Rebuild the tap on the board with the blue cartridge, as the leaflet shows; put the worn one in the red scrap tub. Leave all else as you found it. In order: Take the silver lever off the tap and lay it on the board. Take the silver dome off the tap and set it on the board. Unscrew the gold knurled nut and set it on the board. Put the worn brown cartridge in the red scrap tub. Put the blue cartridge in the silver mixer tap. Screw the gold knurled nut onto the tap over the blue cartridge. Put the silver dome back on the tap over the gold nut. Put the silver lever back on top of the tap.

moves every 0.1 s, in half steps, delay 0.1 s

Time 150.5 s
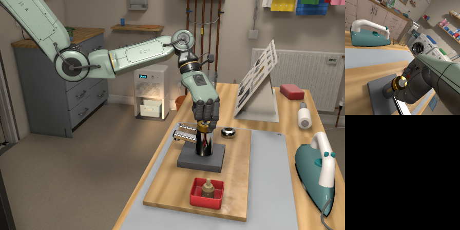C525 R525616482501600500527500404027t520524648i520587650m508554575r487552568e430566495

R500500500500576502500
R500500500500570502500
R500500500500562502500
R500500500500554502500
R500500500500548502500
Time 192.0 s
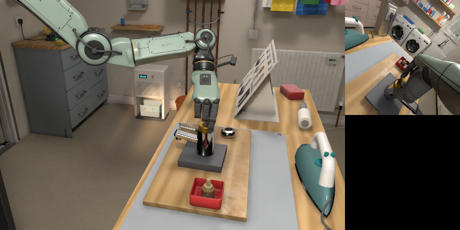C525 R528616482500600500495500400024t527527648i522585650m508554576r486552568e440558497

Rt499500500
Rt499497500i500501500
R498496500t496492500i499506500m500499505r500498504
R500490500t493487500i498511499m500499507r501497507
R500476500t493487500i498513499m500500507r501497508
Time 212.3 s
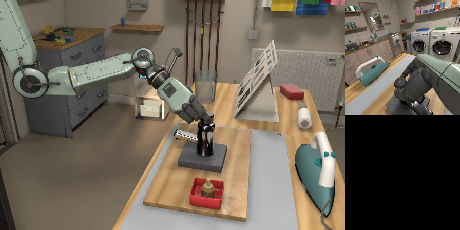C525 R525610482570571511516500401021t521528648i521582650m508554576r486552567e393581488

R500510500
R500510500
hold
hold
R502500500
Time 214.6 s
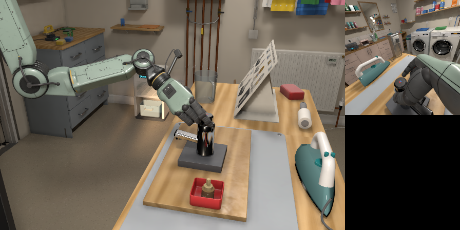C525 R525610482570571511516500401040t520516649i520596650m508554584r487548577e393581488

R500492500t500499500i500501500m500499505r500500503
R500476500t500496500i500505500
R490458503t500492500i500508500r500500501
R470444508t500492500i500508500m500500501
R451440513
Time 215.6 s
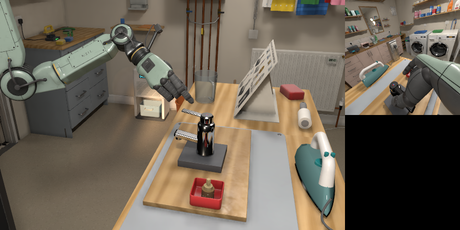C525 R508591486570571511516500401053t520507649i519605650m508552590r487548580e383582487

hold
hold
hold
hold
hold
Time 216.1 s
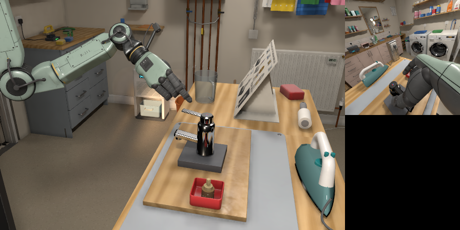C525 R508591487570571511516500401053t520507649i519605650m508552590r487548580e382583487

hold
hold
hold
hold
hold
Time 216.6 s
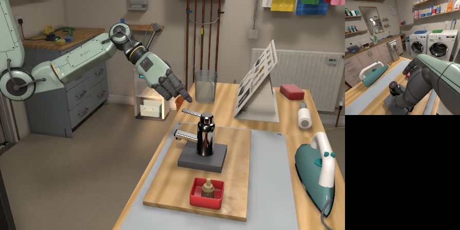C525 R508591487570571511516500401053t520507649i519605650m508552590r487548580e382583487

done
